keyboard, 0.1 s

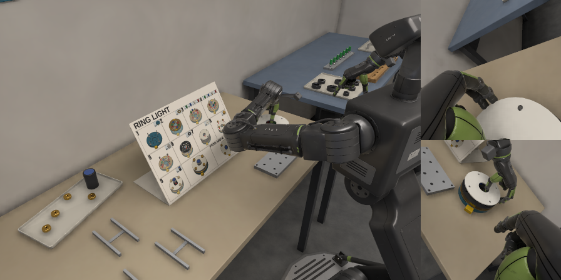R 550 574 1178, -1 100 -1, -98 -1 22, 72, tips 15 -12 123, 15 105 124, 7 44 75, -10 40 67, -21 39 59. L 260 711 1250, 0 99 11, -20 11 -97, 48, tips 15 -15 124, 24 -78 125, 6 -78 126, -10 -42 57, -22 -41 52. Base. Camera 1614, -1 55 83, 100 2 0

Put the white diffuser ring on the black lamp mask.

L> f2 x15
